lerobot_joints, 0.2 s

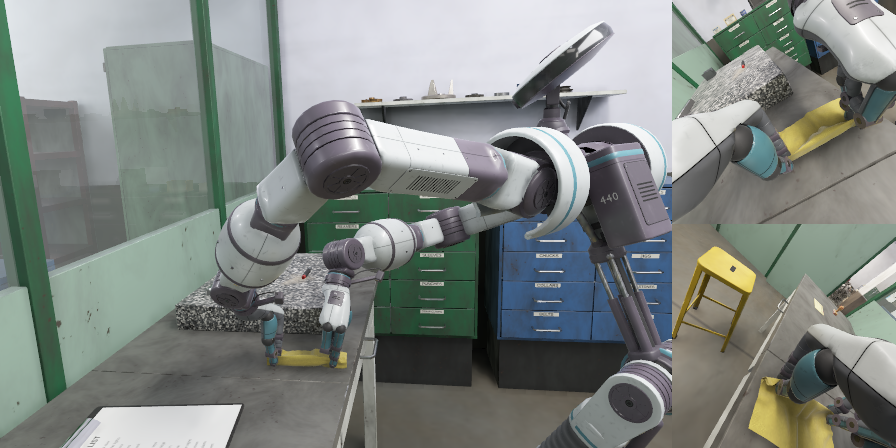R joints 89 -19 -92 81 82 -56 -41, 344 514 871, 11 12 -99, -69 72 1, 0, tips 21 47 154, 26 66 156, 9 56 79. L joints 38 105 -54 101 152 -38 -85, 448 614 869, -7 -6 -100, -69 73 1, 0, tips 22 -45 154, 25 -64 155, 9 -56 79. Torso joints 472. Camera -533 1104 1401, 80 -56 -19, -58 -81 -4
{"right_j1.pos": 89.1, "right_j2.pos": -19.0, "right_j3.pos": -92.4, "right_j4.pos": 81.4, "right_j5.pos": 81.9, "right_j6.pos": -56.5, "right_j7.pos": -40.9, "right_grip.pos": 0, "right_thumb_x.pos": 21.3, "right_thumb_y.pos": 47.3, "right_thumb_z.pos": 153.7, "right_index_x.pos": 25.8, "right_index_y.pos": 66.1, "right_index_z.pos": 155.5, "right_middle_x.pos": 8.7, "right_middle_y.pos": 55.5, "right_middle_z.pos": 78.7, "left_j1.pos": 38.2, "left_j2.pos": 104.7, "left_j3.pos": -54.1, "left_j4.pos": 101.1, "left_j5.pos": 151.6, "left_j6.pos": -38.4, "left_j7.pos": -85.3, "left_grip.pos": 0, "left_thumb_x.pos": 21.7, "left_thumb_y.pos": -45.5, "left_thumb_z.pos": 154.0, "left_index_x.pos": 25.0, "left_index_y.pos": -64.3, "left_index_z.pos": 154.9, "left_middle_x.pos": 8.5, "left_middle_y.pos": -56.0, "left_middle_z.pos": 78.9, "t1.pos": 472.0}

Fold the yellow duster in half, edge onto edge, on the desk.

{"right_j1.pos": 87.5, "right_j2.pos": -19.3, "right_j3.pos": -91.9, "right_j4.pos": 80.9, "right_j5.pos": 80.2, "right_j6.pos": -57.1, "right_j7.pos": -41.1, "right_grip.pos": 0, "right_thumb_x.pos": 22.2, "right_thumb_y.pos": 61.3, "right_thumb_z.pos": 149.5, "right_index_x.pos": 26.9, "right_index_y.pos": 51.0, "right_index_z.pos": 150.0, "right_middle_x.pos": 8.7, "right_middle_y.pos": 55.3, "right_middle_z.pos": 78.9, "left_j1.pos": 38.0, "left_j2.pos": 104.5, "left_j3.pos": -54.5, "left_j4.pos": 100.8, "left_j5.pos": 151.6, "left_j6.pos": -38.2, "left_j7.pos": -85.8, "left_grip.pos": 0, "left_thumb_x.pos": 22.8, "left_thumb_y.pos": -62.2, "left_thumb_z.pos": 148.7, "left_index_x.pos": 27.8, "left_index_y.pos": -51.8, "left_index_z.pos": 150.4, "left_middle_x.pos": 8.5, "left_middle_y.pos": -56.1, "left_middle_z.pos": 78.9, "t1.pos": 472.3}
